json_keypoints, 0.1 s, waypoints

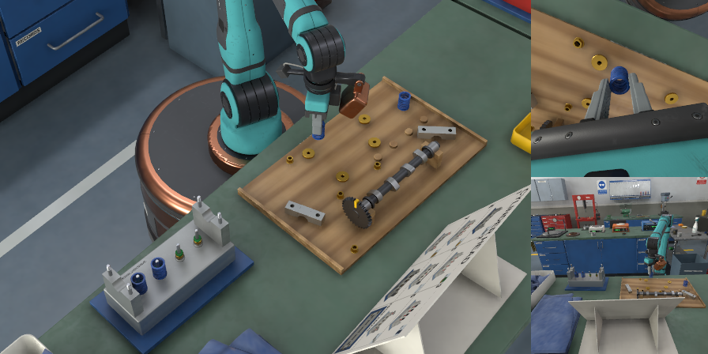R 378 -274 84, 0 0 -100, -26 97 0, 27. Camera 888 -1549 1533, -29 57 -77, 90 43 -2
{"arm": {"points": [378.5, -274.7, 204.4, 384.2, -297.0, 84.3, 372.1, -251.6, 84.5]}}

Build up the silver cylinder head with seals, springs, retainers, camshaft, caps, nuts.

{"arm": {"points": [363.4, -336.0, 233.9, 366.0, -346.0, 113.9, 360.8, -326.7, 113.9]}}
